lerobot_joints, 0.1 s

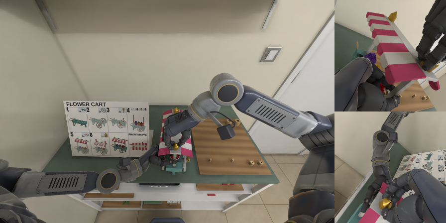R joints 40 92 -68 110 113 -75 -20, 346 -28 252, 0 0 -100, -6 100 0, 8, tips 14 34 124, 25 60 126, 6 53 124, -10 43 56, -22 42 51. L joints 60 74 -132 127 123 24 14, 346 -26 155, -8 -96 -26, -100 8 0, 1, tips 16 -34 124, 17 -54 126, 7 -45 63, -10 -43 56, -22 -42 51. Torso joints 537. Base. Head 0 41. Camera 117 0 606, 75 0 -66, 0 -100 0
{"right_j1.pos": 39.9, "right_j2.pos": 92.4, "right_j3.pos": -68.0, "right_j4.pos": 110.3, "right_j5.pos": 112.8, "right_j6.pos": -75.0, "right_j7.pos": -20.2, "right_grip.pos": 8, "right_thumb_x.pos": 14.0, "right_thumb_y.pos": 33.7, "right_thumb_z.pos": 123.9, "right_index_x.pos": 24.7, "right_index_y.pos": 60.1, "right_index_z.pos": 125.7, "right_middle_x.pos": 5.9, "right_middle_y.pos": 53.3, "right_middle_z.pos": 123.8, "right_ring_x.pos": -9.7, "right_ring_y.pos": 43.0, "right_ring_z.pos": 56.0, "right_little_x.pos": -21.7, "right_little_y.pos": 41.6, "right_little_z.pos": 51.0, "left_j1.pos": 59.9, "left_j2.pos": 73.9, "left_j3.pos": -131.6, "left_j4.pos": 126.6, "left_j5.pos": 123.2, "left_j6.pos": 24.1, "left_j7.pos": 14.1, "left_grip.pos": 1, "left_thumb_x.pos": 16.3, "left_thumb_y.pos": -34.1, "left_thumb_z.pos": 124.3, "left_index_x.pos": 17.3, "left_index_y.pos": -54.4, "left_index_z.pos": 125.8, "left_middle_x.pos": 6.6, "left_middle_y.pos": -44.9, "left_middle_z.pos": 62.5, "left_ring_x.pos": -10.1, "left_ring_y.pos": -43.4, "left_ring_z.pos": 55.6, "left_little_x.pos": -21.9, "left_little_y.pos": -42.2, "left_little_z.pos": 51.2, "t1.pos": 537.2, "forward.pos": 0.0, "left.pos": 0.0, "turn_left.pos": 0.0, "pan.pos": 0.0, "tilt.pos": 41.3}

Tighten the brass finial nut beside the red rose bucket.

{"right_j1.pos": 39.9, "right_j2.pos": 92.5, "right_j3.pos": -67.9, "right_j4.pos": 110.4, "right_j5.pos": 112.9, "right_j6.pos": -75.0, "right_j7.pos": -20.0, "right_grip.pos": 0, "right_thumb_x.pos": 22.5, "right_thumb_y.pos": 55.6, "right_thumb_z.pos": 115.9, "right_index_x.pos": 21.5, "right_index_y.pos": 45.8, "right_index_z.pos": 120.5, "right_middle_x.pos": 5.9, "right_middle_y.pos": 48.4, "right_middle_z.pos": 121.8, "right_ring_x.pos": -9.8, "right_ring_y.pos": 43.2, "right_ring_z.pos": 55.9, "right_little_x.pos": -21.0, "right_little_y.pos": 40.8, "right_little_z.pos": 51.6, "left_j1.pos": 59.7, "left_j2.pos": 73.9, "left_j3.pos": -131.5, "left_j4.pos": 126.5, "left_j5.pos": 123.4, "left_j6.pos": 24.3, "left_j7.pos": 14.1, "left_grip.pos": 0, "left_thumb_x.pos": 19.0, "left_thumb_y.pos": -51.6, "left_thumb_z.pos": 118.2, "left_index_x.pos": 19.2, "left_index_y.pos": -37.8, "left_index_z.pos": 118.7, "left_middle_x.pos": 6.6, "left_middle_y.pos": -44.9, "left_middle_z.pos": 62.4, "left_ring_x.pos": -10.3, "left_ring_y.pos": -43.7, "left_ring_z.pos": 55.4, "left_little_x.pos": -21.3, "left_little_y.pos": -41.7, "left_little_z.pos": 51.5, "t1.pos": 537.2, "forward.pos": 0.0, "left.pos": 0.1, "turn_left.pos": 0.0, "pan.pos": 0.0, "tilt.pos": 41.3}
